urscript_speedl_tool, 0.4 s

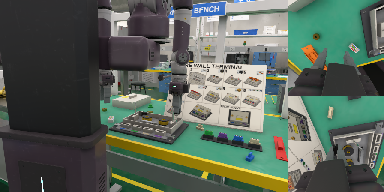R 146 237 842, -2 100 -1, -46 -2 -89, 14. L -184 221 946, 0 100 0, 47 0 -88, 56. Base. Camera 308, 0 21 98, 100 -2 0

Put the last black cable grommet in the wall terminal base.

speedl(in_tool([-0.009, -0.004, 0.029, 0.01, 0.00, 0.01]), a=5) # right
rq_move(255) # right
speedl(in_tool([-0.197, -0.159, 0.061, 0.00, 0.00, -1.19]), a=5) # left
rq_move(103) # left
set_base([0.000, 0.000, 0.000])
